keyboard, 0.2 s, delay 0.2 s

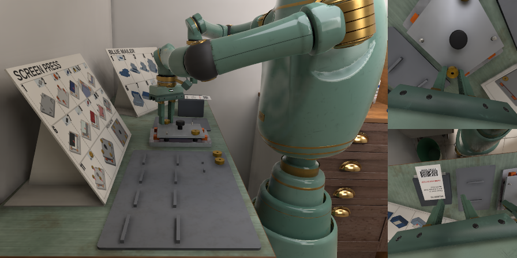R 7 172 1178, 0 100 0, 19 0 -98, 40. L -82 281 949, 0 100 0, -75 0 -66, 26. Base. Camera 334, 2 31 95, 100 -5 0

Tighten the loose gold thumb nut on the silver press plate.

L> w1 e23 x2
